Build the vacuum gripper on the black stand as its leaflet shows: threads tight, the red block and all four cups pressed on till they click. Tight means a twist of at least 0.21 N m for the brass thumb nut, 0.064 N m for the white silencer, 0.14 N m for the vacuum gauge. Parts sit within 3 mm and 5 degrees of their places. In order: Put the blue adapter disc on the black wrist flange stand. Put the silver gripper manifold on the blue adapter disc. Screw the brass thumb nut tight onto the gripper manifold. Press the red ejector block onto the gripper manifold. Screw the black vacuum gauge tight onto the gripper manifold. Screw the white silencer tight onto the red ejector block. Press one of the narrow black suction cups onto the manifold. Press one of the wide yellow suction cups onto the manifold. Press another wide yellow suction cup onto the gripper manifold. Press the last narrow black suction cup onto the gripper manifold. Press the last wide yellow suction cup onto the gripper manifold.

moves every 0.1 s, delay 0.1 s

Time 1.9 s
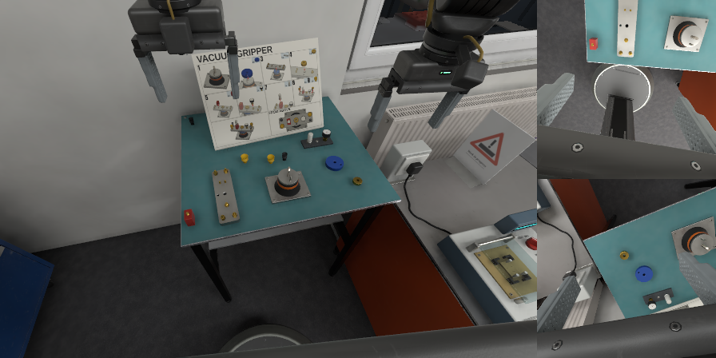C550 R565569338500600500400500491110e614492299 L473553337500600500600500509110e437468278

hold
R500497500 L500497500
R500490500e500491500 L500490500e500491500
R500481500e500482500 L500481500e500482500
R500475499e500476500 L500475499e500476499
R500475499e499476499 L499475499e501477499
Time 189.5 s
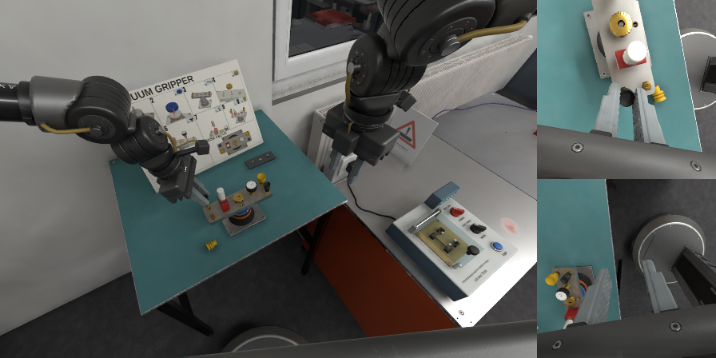C550 R539588325500600500564500423035e598501316 L462622332536593503507500400015e385532307

L500500500500500500508
L500500500
hold
L499499500500500500508
hold
L500500500
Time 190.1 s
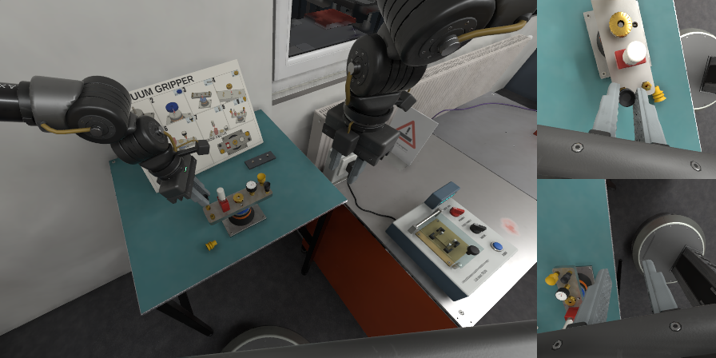C550 R539588325500600500564500423035e598501316 L462622332536593502507500400016e385532307

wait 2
L500501500501500500500
L499503500
L499505500502500500500
L500506500502500500500
L500506499
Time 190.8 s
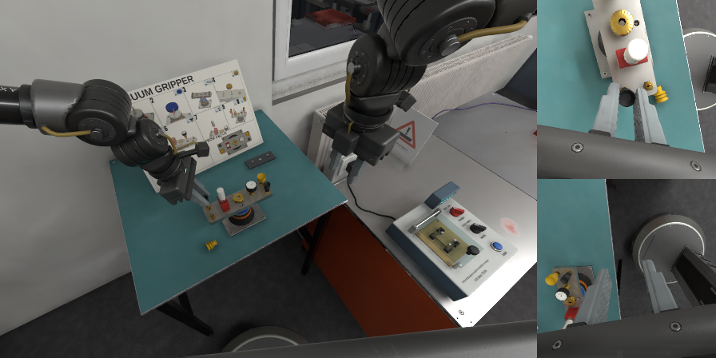C550 R539588325500600500564500423035e598501316 L462623332536593504507502400017e385533307

L500506499
L500506500
L500507500
L500506500
L500500500
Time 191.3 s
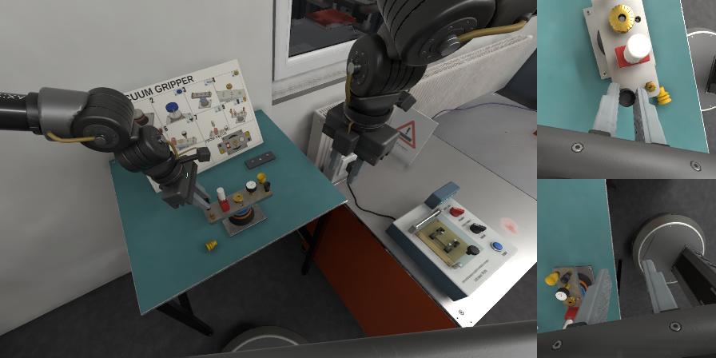C550 R539588325500600500564500423035e598501316 L462626332536593505507503400017e385535307

hold
hold
hold
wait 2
L500500500500500500490
hold
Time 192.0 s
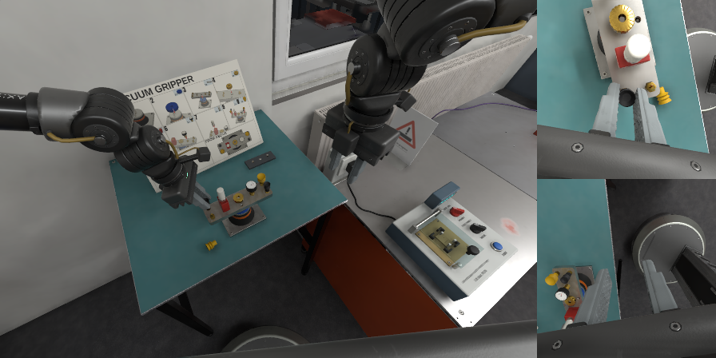C550 R539588325500600500564500423035e598501316 L462626332536593505507502400017e385535307

hold
L500502500
L500505500
L500507500
L500508500
L500509500
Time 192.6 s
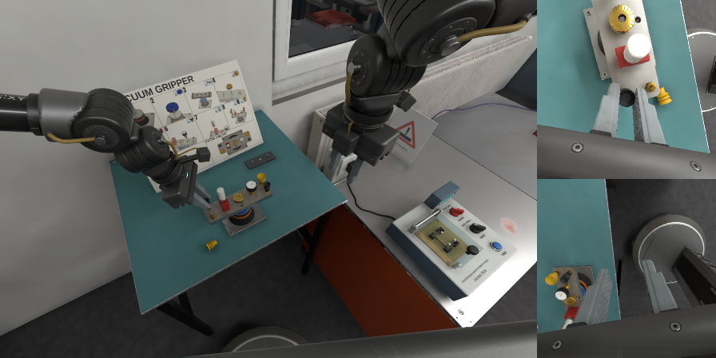C550 R539588325500600500564500423035e598501316 L462627332536593505507503400016e385536308

L500509500
L500507500
L500504500
L500501500
L500499500
L500498500
